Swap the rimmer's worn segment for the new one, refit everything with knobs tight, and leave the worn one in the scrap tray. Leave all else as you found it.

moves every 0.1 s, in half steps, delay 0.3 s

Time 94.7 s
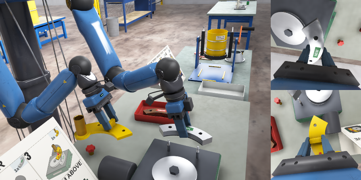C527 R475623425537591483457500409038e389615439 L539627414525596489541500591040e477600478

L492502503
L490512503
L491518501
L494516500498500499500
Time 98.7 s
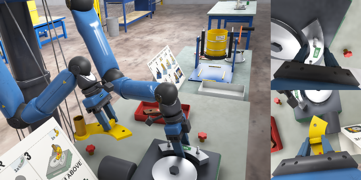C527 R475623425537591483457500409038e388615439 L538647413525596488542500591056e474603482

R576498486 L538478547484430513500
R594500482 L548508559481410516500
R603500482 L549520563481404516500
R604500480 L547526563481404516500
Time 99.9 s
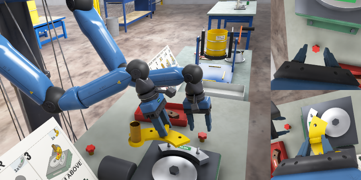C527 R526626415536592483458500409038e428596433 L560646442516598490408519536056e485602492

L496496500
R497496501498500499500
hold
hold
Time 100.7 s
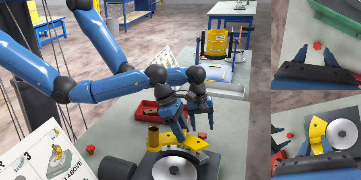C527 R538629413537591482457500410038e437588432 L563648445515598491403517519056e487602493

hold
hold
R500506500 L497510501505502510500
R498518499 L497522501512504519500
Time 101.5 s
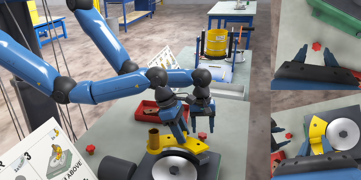C527 R538632413537591482457500410038e437588432 L563652446506600496403507521056e491599490

R497512503 L497512501500500500500
hold
hold
L500500500500500500466
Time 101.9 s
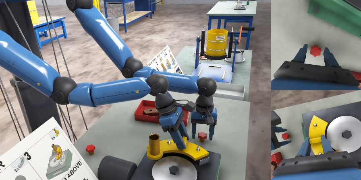C527 R538638413537591482457499410038e437588432 L562659446500600500403500523056e495594488

L499498502
hold
hold
hold
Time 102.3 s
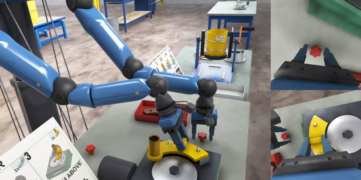C527 R538639413537591482457500410038e437589432 L563660445499600500403499523056e495594487

hold
hold
hold
R500502500500500500520
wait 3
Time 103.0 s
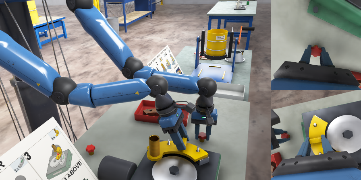C527 R538639413537591482457500410038e437588432 L563660446499600500403499523032e495594487

hold
hold
R498492499
R498476499
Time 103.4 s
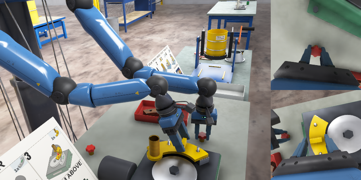C527 R538639413537591482458500409058e437588432 L563660446500600500403500523032e495594487

R493452502502502501500 L500492500
R478428507 L500480500
R455420513504504501500 L495462490497498497500
R428428520507506505500 L490446470492496488500
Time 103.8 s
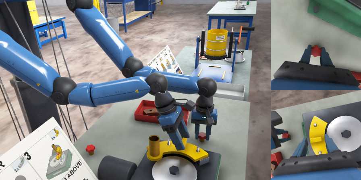C527 R537635413537591482457500410058e437589432 L563659446499600500403499523032e495594487

R410442523507506505500 L484436451489494485500
R403456525507506503500 L480434439489492485500
R398474526508508501500 L477436431489492489500
R396492525509508499500 L475444426491490495500
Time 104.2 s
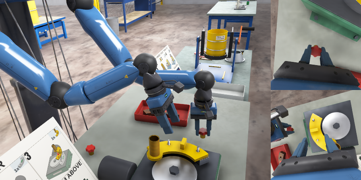C527 R526619416535592484454502411058e432593433 L562650441505600496402506521032e493596488

R396508527508508497500 L473448424496490500500
R398516527508506495500 L472450423499490504500
R398524527508506495500 L469460424503490510500
R398532527508508497500 L466472425513490518500
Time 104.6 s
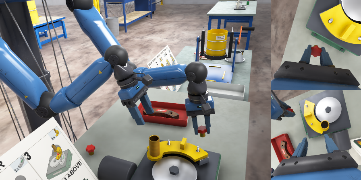C527 R503614421535593488449508414058e419603435 L556637426513599490402514513032e489596483

R400540526508508501500 L471486440514492518500
R403550525509506505500 L482500463511494511500
R409562525509506510500 L490506486504498506500
R414570525509506516500 L497502497501500503500
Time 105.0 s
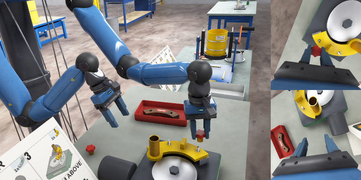C527 R481620427539592491445515418058e397613437 L550629409504600496400504506032e492586470

R421576523507506520500
R428580520507506520500
R440570516506504517500
R458548510505504515500 L500500500
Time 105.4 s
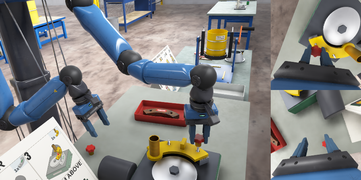C527 R461634432530595496440515421058e376617439 L548630406500600500400500504032e494579464

R476526506503502510500
R492510503
R499502502
hold
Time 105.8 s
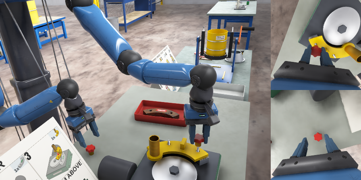C527 R450647435518598499436511424058e365617440 L548630406500600500400500504032e494579464

hold
L500506500
L500512500
L500516500
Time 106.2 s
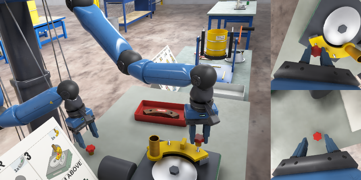C527 R450648436517598499436510424058e364617440 L548630406500600500400500504032e494579464

L500518500
L500518500
L500514500
L500508500
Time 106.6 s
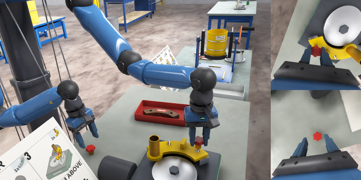C527 R449648436517598499436510424058e364617440 L548632406500600500400500504032e494579465

hold
hold
hold
L499504502499546497500
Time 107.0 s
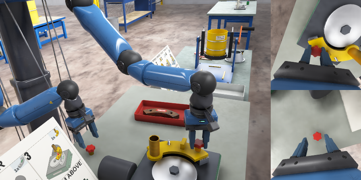C527 R449648436517598499436510424058e364617440 L548635406499600500400499504032e494579465

L499504502499594497500
L499504502501612498500
L500504500501614498500
L500504500500614500500
L500504500500614500500
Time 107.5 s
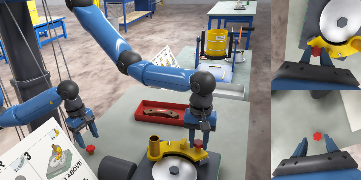C527 R449648435517598499436510424058e364617440 L548635406500600500407500538032e494579465

L500504500501614498500
L500504500500614500500
L500504500500614500500
L500504500498614499500
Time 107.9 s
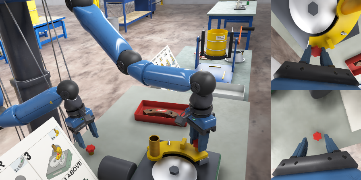C527 R449648436517598499436510424058e364617440 L548635406500600500468500595032e494579465

L500504500500616500500
L500504500500614500500
L500504500498614499500
L500504500500614500500
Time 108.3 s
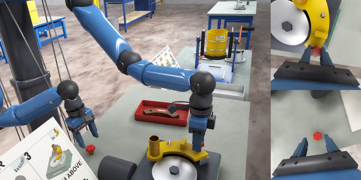C527 R449648436517598499436510424058e364617440 L548635406500600500551500586032e494579465

L500504500500614500500
L500504500500614500500
L500504500500614500500
L500504500500614500500
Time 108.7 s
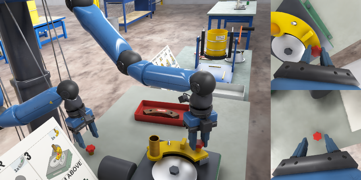C527 R449648436517598499436510424058e364617440 L548635406500600500599500517032e494579465

L500504500500616500500
L500504500500614500500
L500504500500614500500
L500504500500614500500
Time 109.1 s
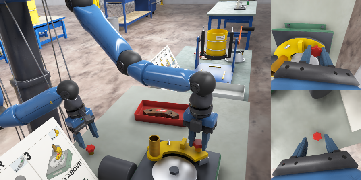C527 R449648436517598499436510424058e364617440 L548635406500600500584500445032e494579465

L500504500500614500500
L500504500500606500514
L500504500500566500512
L499504502500524500500
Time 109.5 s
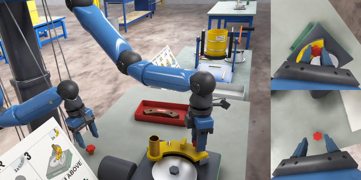C527 R449648436517598499436510424058e364617440 L548636406500600500502500400032e494579465

hold
L500498500
hold
hold
